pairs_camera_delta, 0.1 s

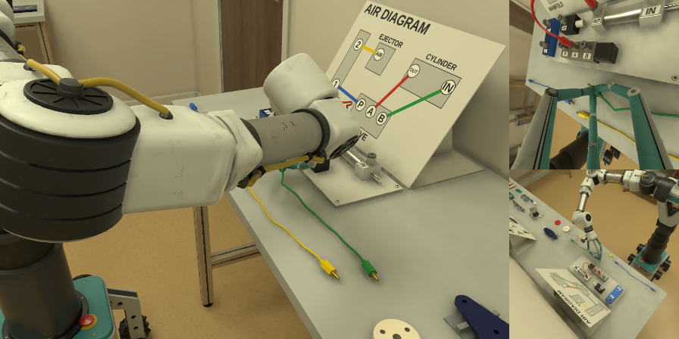R 55 -13 884, -2 32 95, 2 95 -32, 3, tips 0 -4 196, 9 2 198, -9 3 198. Base. Camera 494, 0 -85 -52

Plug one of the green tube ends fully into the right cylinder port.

position x=+0 y=+0 z=+1 grip=-3 thumb thumb_x=+0 thumb_y=+4 thumb_z=-1 index index_x=-15 index_y=-6 index_z=-6 middle middle_x=+15 middle_y=-5 middle_z=-6
